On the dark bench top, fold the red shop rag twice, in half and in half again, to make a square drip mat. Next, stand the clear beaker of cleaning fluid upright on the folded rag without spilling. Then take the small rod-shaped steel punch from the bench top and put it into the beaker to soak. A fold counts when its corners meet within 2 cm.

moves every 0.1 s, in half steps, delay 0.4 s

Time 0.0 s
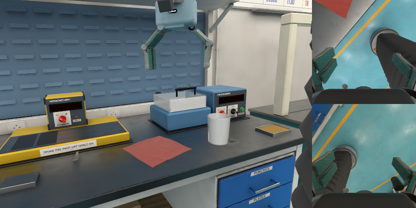C512 R709504354500600500593500464120e674465310 L513505369500600500593500464120e472417338

hold
R500504500 L500504500
R500516500e500518500 L500516500e500518500
R500534500e500536500 L500532500e499536498
R500548500e500548500 L500548500e500548500
R500550500e499548498 L500552500e503546503
R500548500e499546498 L500548500e503542503
R500540500e500542500 L500540500e500540500
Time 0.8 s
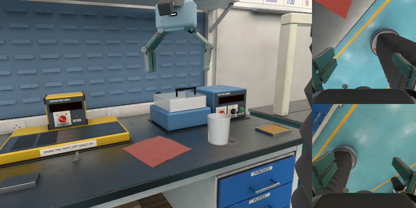C512 R709506354500600500593500464120e674466310 L513508369500600500593500464120e472418338

R500538500e500540500 L502538499e499540498
R499536498e501540502 L499536498e499542496
R500524500e501532502 L500524500e496538493
R500510500
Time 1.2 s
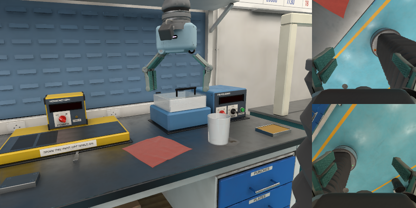C512 R709517355500600500593500464120e674477310 L513519369500600500593500464120e472428339

hold
hold
hold
hold
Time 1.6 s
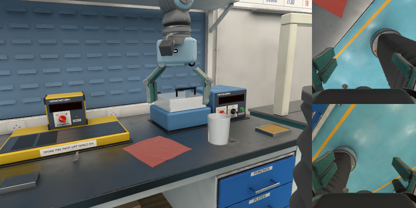C512 R709524355500600500593500464120e674485310 L513526369500600500593500464120e472437338

L500502500
L497500511504500499500
L491494536512498497500
L481488566521494494500
L464484595533490493500
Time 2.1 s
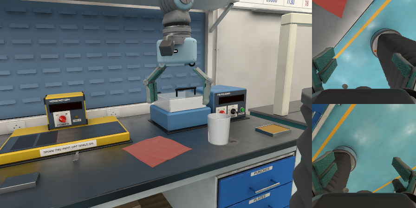C512 R709524354500600500593500464120e674485310 L513526369500600500593500464120e472437338

L447478616542484493500
L428474630546478495500
L409478629545472498500
Re502500499 L396492620541466499500e484624488
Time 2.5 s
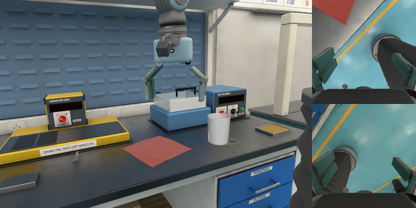C512 R709524354500600500593500464120e674485310 L511524376503600508594500465120e469441336

L391514607537460498500
L398542589527456499500
L421572566513456501500
L456598550502460501500
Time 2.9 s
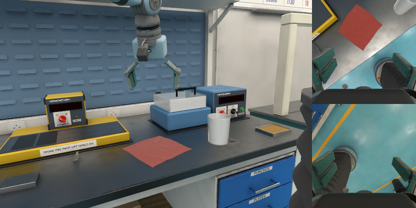C512 R709524354500600500593500464120e674485310 L496519403505592538598503480120e461458331

L496608532492470502500
L534610519484478500500
L565598511480486502500
L580582505480494502500
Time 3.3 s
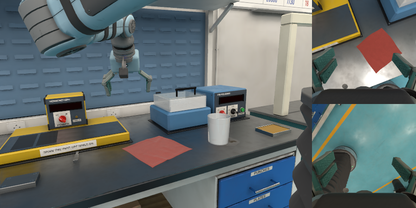C512 R709524354500600500593500464120e674485310 L475528422495585552600500510120e466489334

L583562500482500501500
L572544499484502502500
L551526498488502503500
L529512498494502502500
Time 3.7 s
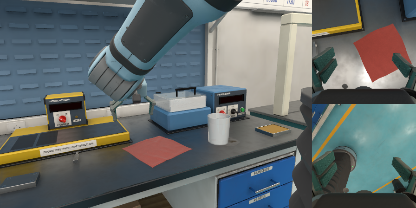C512 R709524355500600500593500464120e674486310 L480551427489591540597501525120e486506344

L510504497
hold
hold
hold
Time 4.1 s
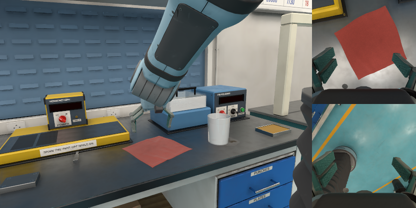C512 R709524355500600500593500464120e674486310 L495561427488595528597505524120e501510351

L501524502500500500460
L499548502500500500460
L499556502500500500460
L499554502502500499460
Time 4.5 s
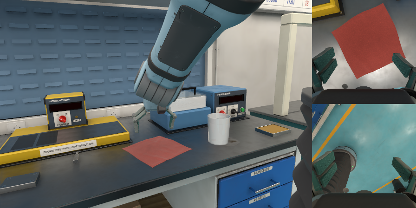C512 R709524354500600500593500464120e674485310 L496562427488595528597505524120e502511351

L501542502502500499475
L500530500
L500520500
L500516500
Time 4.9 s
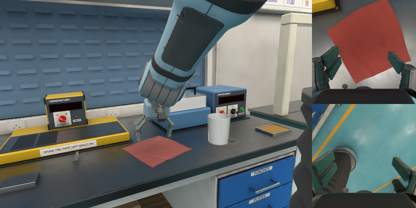C512 R709524354500600500593500464120e674485310 L496571427489596527597505524096e505511352

L500512500
L500510500
hold
L500502500
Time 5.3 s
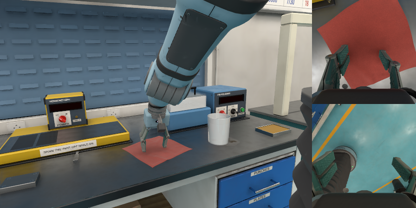C512 R709524355500600500593500464120e674485310 L496578427489596527597504524071e507510353

hold
hold
hold
L499502498
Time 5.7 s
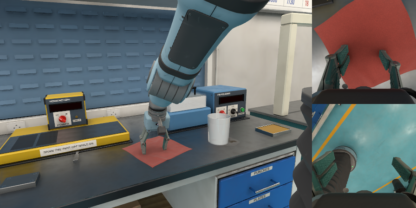C512 R709524354500600500593500464120e674485310 L496580428489595528597505524071e508510354

L490502488
L481502478
L475502470
L469502465
L466502462
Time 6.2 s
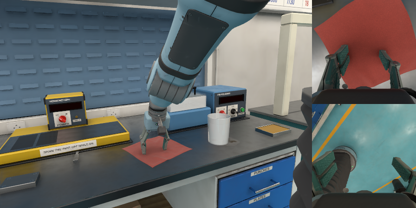C512 R709524354500600500593500464120e674485310 L496580427489595528597505524071e508510354

L466502460
L463502458
L463502456
L463502456
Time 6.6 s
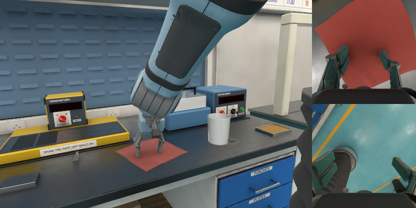C512 R709524354500600500593500464120e674485310 L490580421488595528597505524071e501515346

L463502456
L463502458
L469500463
L481494476
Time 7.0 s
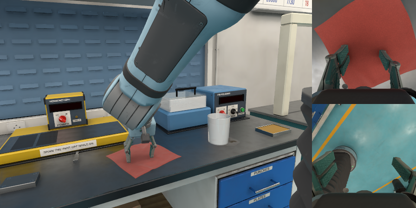C512 R709524354500600500593500464120e674485310 L483580412488595528597505524071e490517337

L493486491
L499474498
L500466500
L500476500
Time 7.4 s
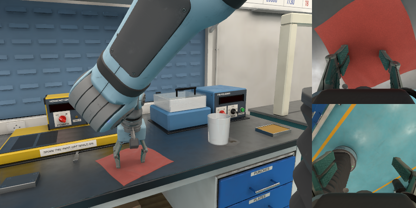C512 R709524354500600500593500464120e674485310 L476580403488595528597505524071e480515329

hold
hold
L500500500
L499496498498500501484
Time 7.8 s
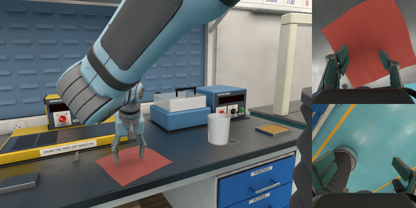C512 R709524355500600500593500464120e674485310 L475574403488595528597505524071e476511328

L498480486495492497500
L496466472492482492473
L495466460489476489500
L495472452486476487482
L494480448486476487500
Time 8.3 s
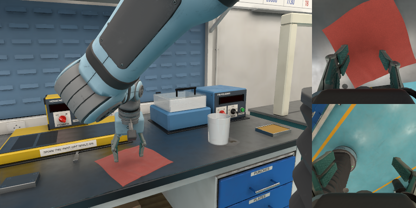C512 R709524355500600500593500464120e674485310 L475574403489596527597505524068e476511328

L493486444484474488500
L495494443484474488500
L496504447484474488500
L496516455484476488500
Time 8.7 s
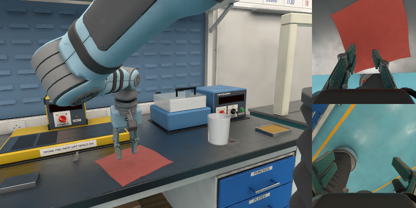C512 R709524354500600500593500464120e674485310 L475567395492598519592500539033e468502326

L496522464486478487500
L498516480
L498504492
L501500498498498501500
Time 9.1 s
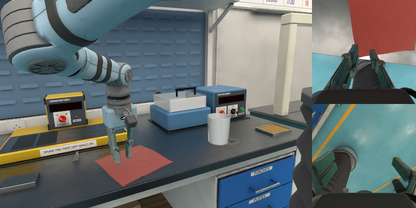C512 R709524354500600500593500464120e674485310 L474566383497600508583498556027e461490323

hold
hold
L498522501
L498544501
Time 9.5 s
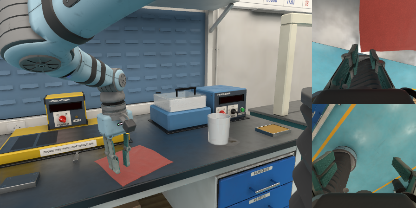C512 R709524354500600500593500464120e674485310 L473569379502600503577497564027e461490322

L500546500
L502532501
L502522499
L500516500
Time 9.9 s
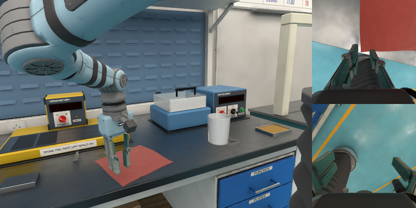C512 R709524354500600500593500464120e674485310 L473571379502600502576497565027e462493322

L500514500
L500510500
L500506500
hold
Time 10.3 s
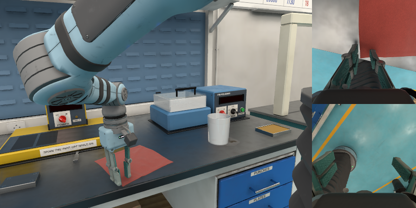C512 R709524355500600500593500464120e674485310 L473579379502600501576497565027e466502321

hold
hold
L500504500500500500493
L502504501500500500487
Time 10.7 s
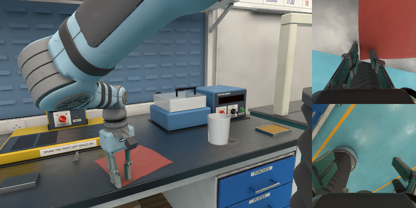C512 R710524354500600500593500464120e674485310 L473580379502600502576497565027e467504321

L505506503
L505506505500500500492
L505506505
L505506505498500501495
L505506505
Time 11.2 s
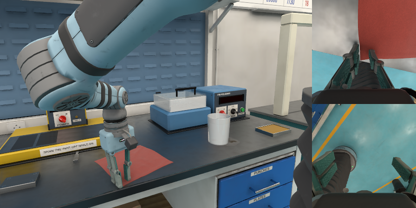C512 R709524354500600500593500464120e674485310 L474581379502600502576497565016e467504321

L505506503
L502504501
hold
hold
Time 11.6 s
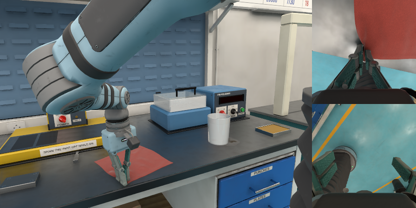C512 R709524354500600500593500464120e674485310 L475581380502600502576497565003e469506322

L503488510499484504500
L504472522499472511500
L507468531496470516500
L507470540493472521500
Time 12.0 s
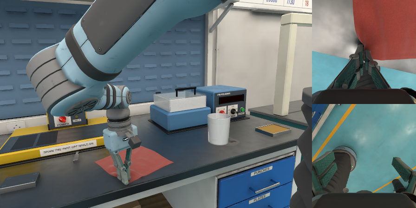C512 R709524354500600500593500464120e674485310 L475581380502600502576497565002e469506322

L511474547492472523500
L514476552492474525500
L523476560492482529500
L533480566488490532500
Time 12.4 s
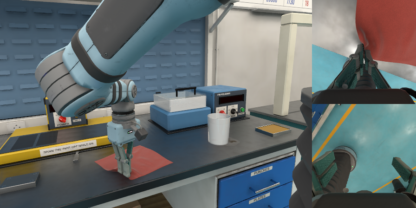C512 R709524354500600500593500464120e674485310 L476576385495600500565503576002e472508326

L546486560489500534500
L556490551491508536500
L559498542493516533500
L560504531492522529500
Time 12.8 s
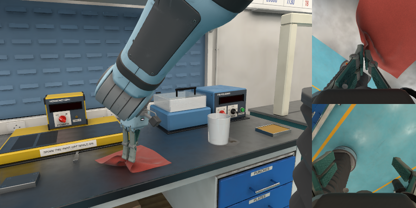C512 R709524354500600500593500464120e674486310 L479571396480597491549518585002e490513341

L560510521496524522500
L556514514500524515500
L535514507500516506500
L511506503
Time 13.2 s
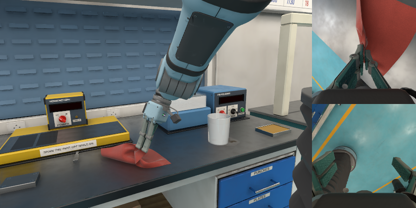C512 R709524355500600500593500464120e674486310 L490569407457589483545537581002e515508357

hold
hold
hold
hold
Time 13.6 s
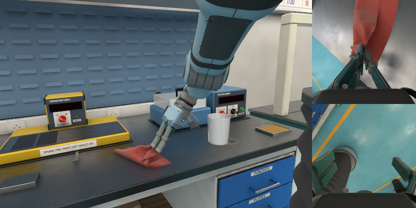C512 R710524354500600500593500464120e674486310 L501572410444582489552545573002e528505360

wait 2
L520508497500506500500
L537516492500512500500
L536524486501514502500
L524528483500512500500
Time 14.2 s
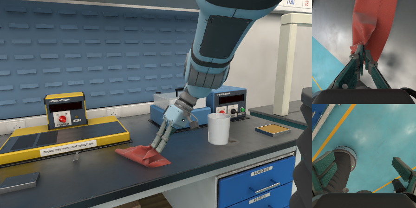C512 R709524355500600500593500464120e674485310 L501572410445583489552545572002e528505360

L513522486500508500500
L506514492
L501508496
hold
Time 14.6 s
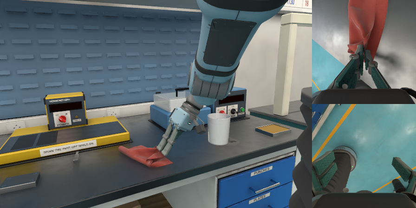C512 R709524355500600500593500464120e674485310 L506575409444582493557545569002e530511356

hold
hold
L509498493
L515498487500500500524
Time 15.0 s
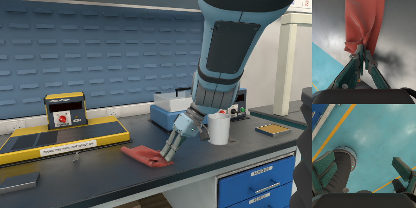C512 R709524354500600500593500464120e674485310 L508578407443582495559545567002e530515353

L509496487
L497492490
L493490491498500501500
L498486492
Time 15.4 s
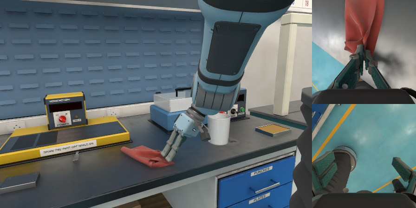C512 R709524355500600500593500464120e674485310 L509578406444583495560545567002e530515352

L509478495
L517466501
L502460506
L482462509
